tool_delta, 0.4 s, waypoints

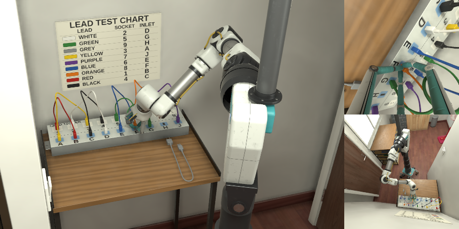R -118 1230 1734, -20 85 49, -30 -53 79, 1, tips 0 0 195, 10 3 199, -10 2 198. Base. Camera 2116, 2 56 83, 100 -3 0

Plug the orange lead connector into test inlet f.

R500502504500500500499t500489502i497501497m504502497 B500500500
